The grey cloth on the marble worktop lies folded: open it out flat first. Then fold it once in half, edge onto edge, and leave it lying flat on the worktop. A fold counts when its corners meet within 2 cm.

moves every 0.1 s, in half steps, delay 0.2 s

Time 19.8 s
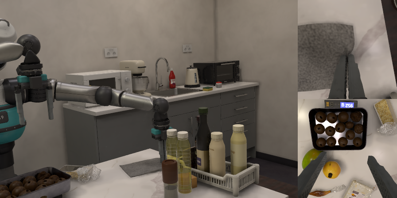C509 R407554494501600499579500561080e343510477 L507618566500600499590500543003e447550594

L494480499503500495500e500484526
L485454492503500491500e499476543
L469434485504500489500e496470551
L454434479506500485500
L441444473509500480500
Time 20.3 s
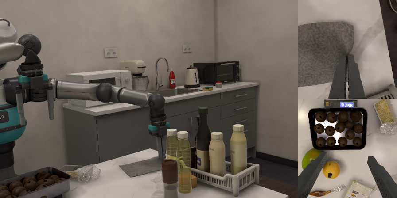C509 R408554494501600499579500561080e343510477 L504609565506600502590493543003e446545603

L430464466509500478500
L423486463509500480500
L421512464509500480500
L423530463507500481500
L435542470506500487500
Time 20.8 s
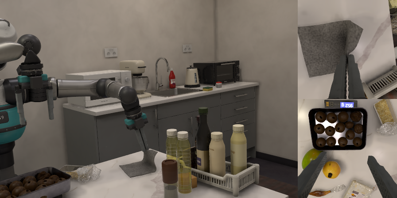C509 R408554494501600499579500561080e343510477 L485603556525596512587472541003e445543610

L452546477503500491500
L470540487501500496500
L481528493502500498500
L491514495
hold
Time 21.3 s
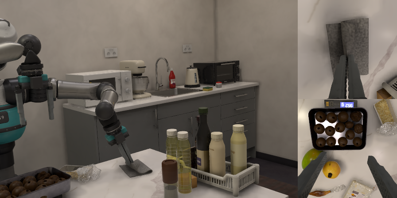C509 R408554494501600499579500561080e343510477 L474613551533593516584463540003e445547606

hold
hold
L502506500
L500510500500500500517
L500508500
hold
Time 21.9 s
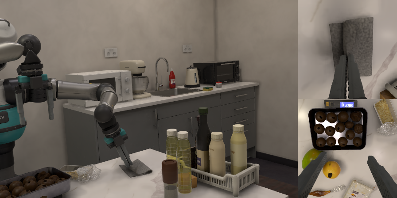C509 R408554494501600499579500561080e343510477 L473615550533593516584463540006e445548606

hold
L498498500500500498506
L491488495
L483474493500500502514
L481456493497500507500
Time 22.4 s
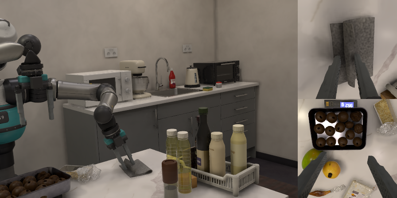C509 R408554494501600499579500561080e343510477 L473614550534593516584462540026e446548605

L482442501494500513523
L486436512491500522500
L491436520489500530525
L498442527487500532500
L501448532487500530514
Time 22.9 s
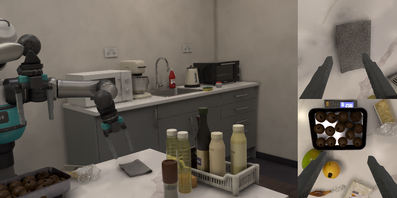C509 R408554494501600499579500561080e343510477 L468599551519598509588479542066e445542611

L503460532492500524500
L504474524494500515500
L504488512
hold
L500500500
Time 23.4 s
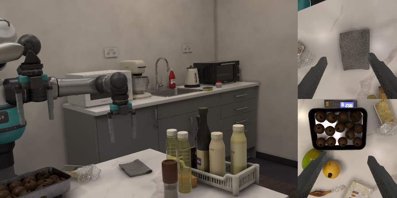C509 R408554494501600499579500561080e343510477 L468589558500600499590500543080e442539618

hold
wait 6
L500500500500500502500
hold
hold
hold
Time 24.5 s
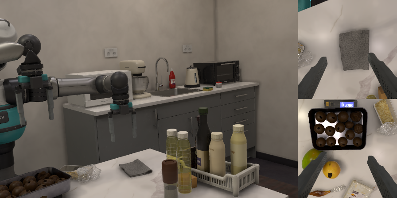C509 R408554494501600499579500561080e343510477 L468589558500600500590500543080e442539618

hold
hold
hold
hold
hold
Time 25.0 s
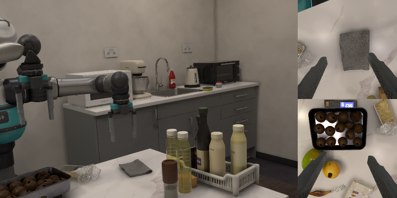C509 R408554494501600499579500561080e343510477 L468589558500600500590500543080e442539618

done
